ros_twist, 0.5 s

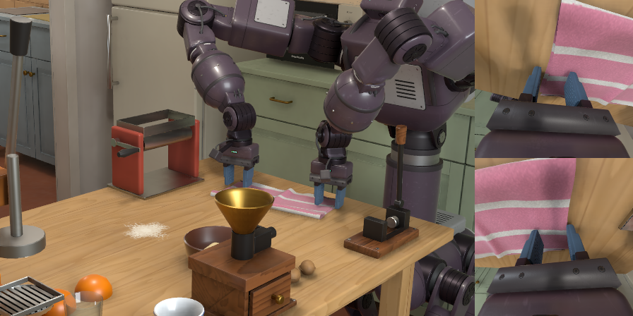R 531 -246 24, -1 1 -100, 27 -96 -1, 43. L 471 6 18, 2 1 -100, 26 -97 0, 43. Camera 2010 1027 682, -72 -63 -29, -66 75 3

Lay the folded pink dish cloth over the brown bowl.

right_twist: {linear: {x: 0.003, y: -0.003, z: -0.018}, angular: {x: 0.00, y: 0.00, z: 0.00}}
right_gripper: {position: 0.043}
left_twist: {linear: {x: -0.001, y: -0.004, z: -0.017}, angular: {x: 0.00, y: 0.00, z: 0.00}}
left_gripper: {position: 0.043}
